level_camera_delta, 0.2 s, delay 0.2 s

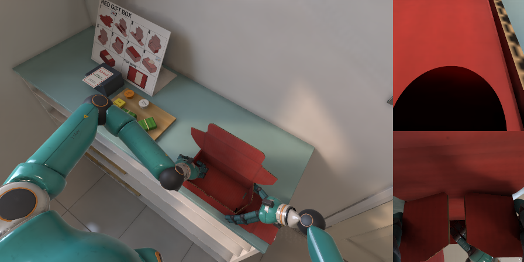R 209 795 256, -64 63 45, -58 -1 -82, 126, tips 0 -77 145, 12 75 146, -12 79 144. L 52 807 402, 35 74 57, -84 -3 55, 4, tips 0 14 129, 12 -7 126, -12 -7 129. Base. Camera 1645, 5 82 56, 100 -7 0

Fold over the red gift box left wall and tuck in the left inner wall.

R504498498501500501500t500491494i500510494m500509493 L501503499500501499496t500483488i500508496m500510494 B500500500
